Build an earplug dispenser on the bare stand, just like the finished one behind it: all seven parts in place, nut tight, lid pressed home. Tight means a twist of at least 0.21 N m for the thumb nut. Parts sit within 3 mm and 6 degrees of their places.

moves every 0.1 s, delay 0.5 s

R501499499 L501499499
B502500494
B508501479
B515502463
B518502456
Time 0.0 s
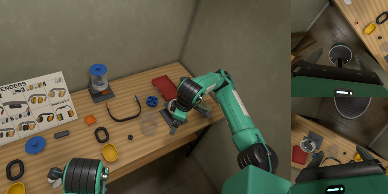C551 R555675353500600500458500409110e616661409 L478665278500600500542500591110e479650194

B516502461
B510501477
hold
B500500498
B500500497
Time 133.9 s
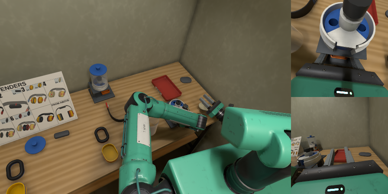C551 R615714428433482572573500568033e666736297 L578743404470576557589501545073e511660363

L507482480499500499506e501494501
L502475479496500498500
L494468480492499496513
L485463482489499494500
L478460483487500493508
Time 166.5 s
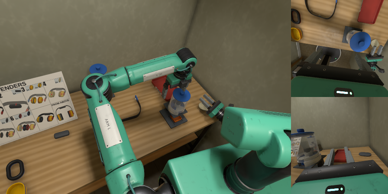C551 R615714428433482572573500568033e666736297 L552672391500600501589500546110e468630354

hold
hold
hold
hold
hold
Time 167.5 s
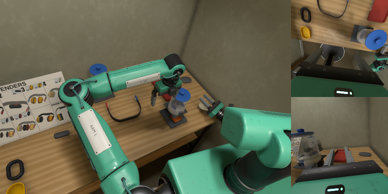C551 R614714428433482572573500568033e666736297 L542670381500600500589500546110e456629348

hold
hold
hold
hold
hold
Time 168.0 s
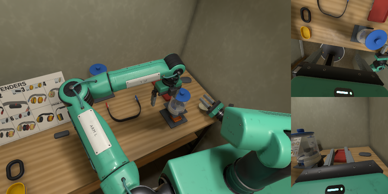C551 R614714428433482572573500568033e666736297 L542671381500600500589500546110e456629348

done
